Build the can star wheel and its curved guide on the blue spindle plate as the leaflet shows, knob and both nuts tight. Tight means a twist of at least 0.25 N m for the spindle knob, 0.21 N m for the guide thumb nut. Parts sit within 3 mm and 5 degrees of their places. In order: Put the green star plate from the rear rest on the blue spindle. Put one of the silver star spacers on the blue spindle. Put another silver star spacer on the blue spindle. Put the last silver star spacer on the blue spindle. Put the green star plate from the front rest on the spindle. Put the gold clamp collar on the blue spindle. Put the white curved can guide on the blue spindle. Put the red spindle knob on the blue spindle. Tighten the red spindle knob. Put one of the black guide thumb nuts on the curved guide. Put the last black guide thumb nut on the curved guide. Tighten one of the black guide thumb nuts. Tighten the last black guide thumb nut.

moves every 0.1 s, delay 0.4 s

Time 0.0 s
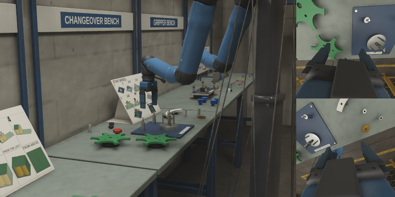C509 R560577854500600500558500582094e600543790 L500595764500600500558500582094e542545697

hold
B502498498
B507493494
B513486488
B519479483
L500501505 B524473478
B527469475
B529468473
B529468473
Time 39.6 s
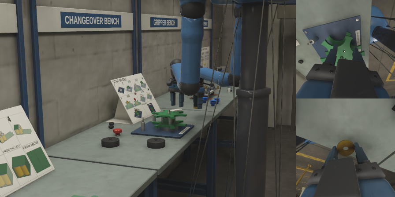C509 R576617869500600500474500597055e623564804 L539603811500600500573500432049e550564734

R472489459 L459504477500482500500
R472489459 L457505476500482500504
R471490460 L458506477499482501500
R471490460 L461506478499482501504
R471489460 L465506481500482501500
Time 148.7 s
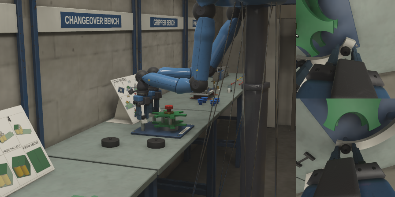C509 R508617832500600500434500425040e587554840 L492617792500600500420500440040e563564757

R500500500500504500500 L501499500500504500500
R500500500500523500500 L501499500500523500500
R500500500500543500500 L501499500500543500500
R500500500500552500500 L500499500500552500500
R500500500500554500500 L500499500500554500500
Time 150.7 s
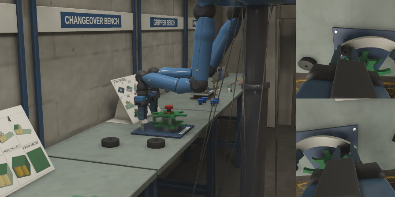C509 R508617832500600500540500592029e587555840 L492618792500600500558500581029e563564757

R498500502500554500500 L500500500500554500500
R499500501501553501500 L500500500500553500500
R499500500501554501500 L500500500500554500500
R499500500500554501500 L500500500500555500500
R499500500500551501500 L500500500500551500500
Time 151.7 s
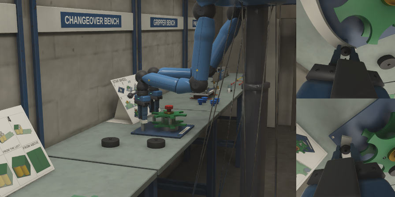C509 R508617832500600500563500423030e587555840 L492618792500600500546500411030e563564757

R499500501500523500500 L501500500500524500500
R499500501500516501500 L500500500500517500500
R499500501501507501500
hold
hold
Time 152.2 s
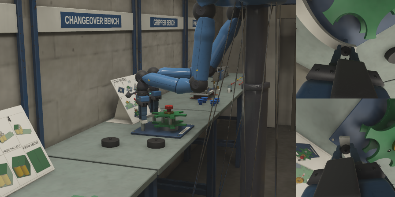C509 R508617832500600500549500413029e587554840 L492618792500600500530500405029e563564757

R499500501500501500511 L499500500500501500512
hold
hold
hold
hold
hold
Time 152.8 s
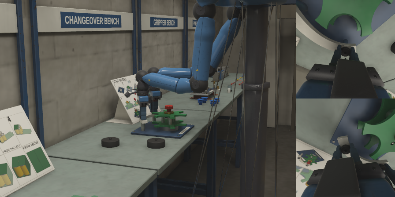C509 R508617832500600500536500407029e587554840 L492618793500600500516500401028e563564757

L501499500
R501497500 L501497500
R501494500 L500494500
R501490500 L500490500
R502487500500499499503 L500486498
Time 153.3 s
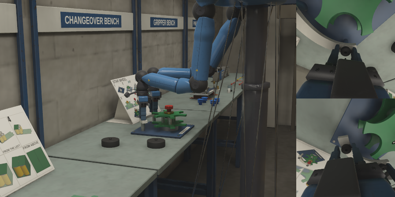C509 R507617832500600500535500406040e587554841 L492618793500600500516500401040e563564757

R507484503500497500500 L503484492500497500500
R514483507500495500507 L506483485500495500506
R520485510500492500500 L508484480500492500500
R522487511500489500506 L509487477500488500512
R524488512500486499500 L510488475500485500500
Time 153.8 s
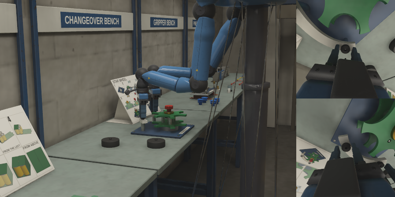C509 R508613832500600500536500407040e588555841 L492613792500600500515500401040e563564757

R526489513500483499505 L509488473499484500506
R527489514500483500500 L510489471499484500500
R527489514501485500500 L510489471500485500500
R522492511501489499500 L508491477500489500500
R514495507500494499500 L506494486499493500500
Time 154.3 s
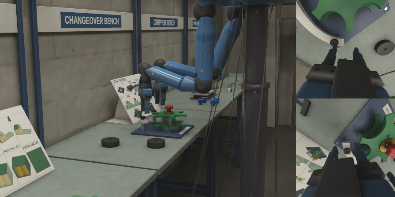C509 R519605838500600500552500414053e597559843 L496605781500600501534501406052e570564754

R506497503500497500500 L502497494
R501500501500499500503 L500500498
L499501500500500499500
hold
hold
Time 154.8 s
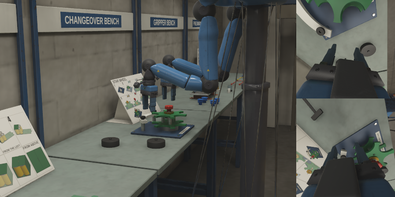C509 R531600844500600500571500429058e608562845 L501600768499600500555501417058e576564753

hold
hold
hold
hold
hold
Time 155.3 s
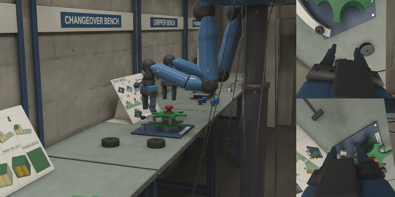C509 R531600844500600500572500430061e609562845 L500600767500600500556500417058e576564753

hold
hold
hold
hold
hold
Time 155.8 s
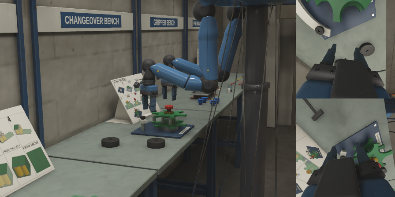C509 R531600844500600500571500430061e609562845 L500600767500600500556500417058e576564753

hold
hold
hold
hold
hold
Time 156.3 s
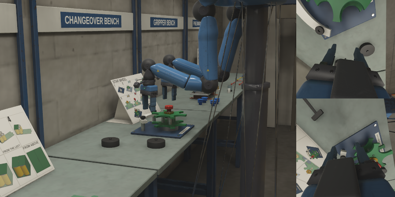C509 R531600844500600500571500430061e609562845 L501600767500600500556500417058e576564753

done
